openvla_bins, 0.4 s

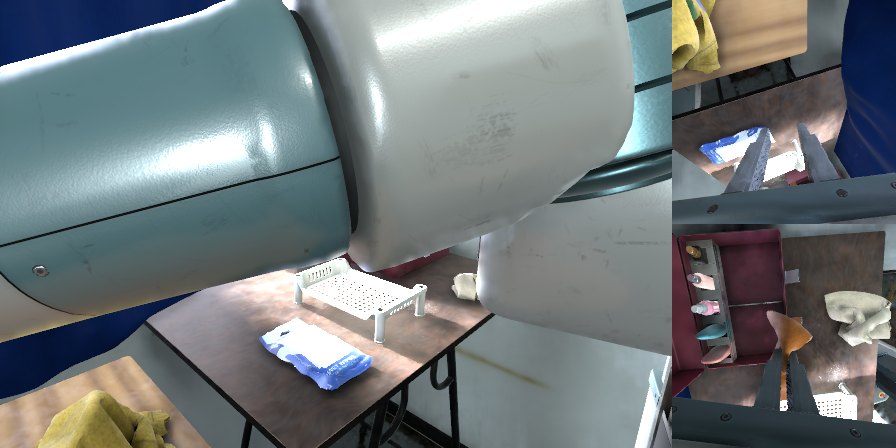R 210 -89 1149, 3 97 24, 53 19 -83, 8. L -312 86 641, 25 61 75, -69 -43 58, 39. Base. Camera 461, 1 -96 -27

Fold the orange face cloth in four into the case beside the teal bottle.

128 128 128 128 128 128 9 128 128 128 128 128 128 78 128 128 128
